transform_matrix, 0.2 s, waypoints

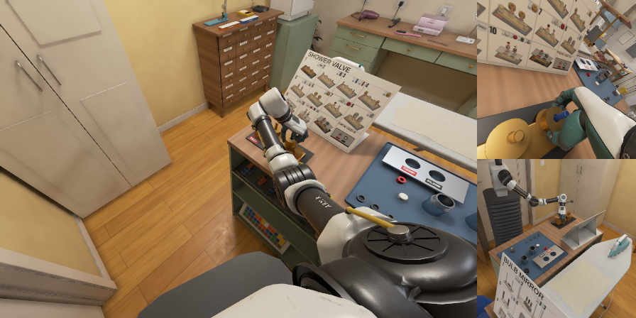R 499 -486 64, 1 -1 -100, -44 -90 0, 43, tips 11 18 124, 25 75 125, 8 76 125, -10 43 56, -22 42 51. Base. Head -25 50. Camera 68 -38 642, 57 -27 -77, -42 -91 0
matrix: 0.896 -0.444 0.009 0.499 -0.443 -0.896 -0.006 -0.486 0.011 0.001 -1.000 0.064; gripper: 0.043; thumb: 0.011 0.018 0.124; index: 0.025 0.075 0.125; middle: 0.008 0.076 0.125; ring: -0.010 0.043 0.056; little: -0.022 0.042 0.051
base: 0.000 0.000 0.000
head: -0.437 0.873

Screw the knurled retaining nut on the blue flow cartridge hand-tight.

matrix: 0.893 -0.450 0.002 0.498 -0.450 -0.893 -0.001 -0.485 0.003 0.000 -1.000 0.063; gripper: 0.028; thumb: 0.019 0.044 0.118; index: 0.023 0.062 0.122; middle: 0.006 0.062 0.121; ring: -0.010 0.043 0.055; little: -0.022 0.042 0.050
head: -0.435 0.873
